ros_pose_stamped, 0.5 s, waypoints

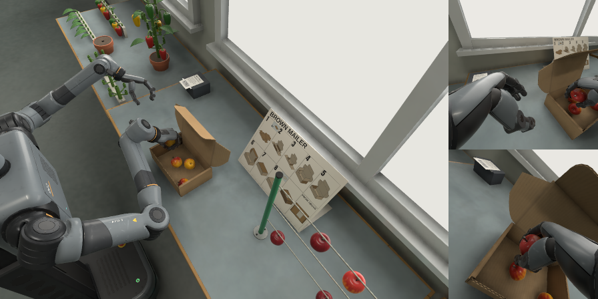R 547 110 908, 0 -1 -100, 100 7 0, 27, tips 23 37 123, 27 84 127, 6 76 128, -12 33 95. L 550 339 1000, -5 -62 -79, -100 8 0, 49, tips 17 -14 123, 27 -79 125, 6 -80 125, -16 -80 121. Base. Camera 321 -650 1895, 34 50 -80, 84 -54 2
right_pose: {position: {x: 0.5469, y: 0.1099, z: 0.9078}, orientation: {x: 0.682, y: 0.732, z: -0.003, w: 0.005}}
right_gripper: {position: 0.0266}
right_thumb: {thumb_x: 0.0226, thumb_y: 0.0369, thumb_z: 0.1234}
right_index: {index_x: 0.0268, index_y: 0.0836, index_z: 0.1268}
right_middle: {middle_x: 0.0056, middle_y: 0.0763, middle_z: 0.1281}
right_ring: {ring_x: -0.0119, ring_y: 0.0334, ring_z: 0.0946}
left_pose: {position: {x: 0.5503, y: 0.3393, z: 1.0000}, orientation: {x: 0.642, y: -0.694, z: 0.222, w: 0.240}}
left_gripper: {position: 0.0494}
left_thumb: {thumb_x: 0.0172, thumb_y: -0.0135, thumb_z: 0.1233}
left_index: {index_x: 0.0265, index_y: -0.0794, index_z: 0.1247}
left_middle: {middle_x: 0.0056, middle_y: -0.0795, middle_z: 0.1248}
left_ring: {ring_x: -0.0156, ring_y: -0.0804, ring_z: 0.1207}
base: {forward: 0.0000, left: 0.0000, turn_left: 0.000}

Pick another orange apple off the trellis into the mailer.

right_pose: {position: {x: 0.5605, y: 0.1308, z: 0.8928}, orientation: {x: 0.680, y: 0.733, z: 0.001, w: 0.003}}
right_gripper: {position: 0.0123}
right_thumb: {thumb_x: 0.0235, thumb_y: 0.0446, thumb_z: 0.1213}
right_index: {index_x: 0.0268, index_y: 0.0792, index_z: 0.1271}
right_middle: {middle_x: 0.0056, middle_y: 0.0761, middle_z: 0.1280}
right_ring: {ring_x: -0.0119, ring_y: 0.0336, ring_z: 0.0953}
left_pose: {position: {x: 0.5506, y: 0.3389, z: 1.0005}, orientation: {x: 0.642, y: -0.694, z: 0.222, w: 0.240}}
left_gripper: {position: 0.0497}
left_thumb: {thumb_x: 0.0163, thumb_y: -0.0144, thumb_z: 0.1233}
left_index: {index_x: 0.0267, index_y: -0.0803, index_z: 0.1249}
left_middle: {middle_x: 0.0056, middle_y: -0.0805, middle_z: 0.1247}
left_ring: {ring_x: -0.0159, ring_y: -0.0806, ring_z: 0.1210}
base: {forward: 0.0000, left: -0.0001, turn_left: 0.000}
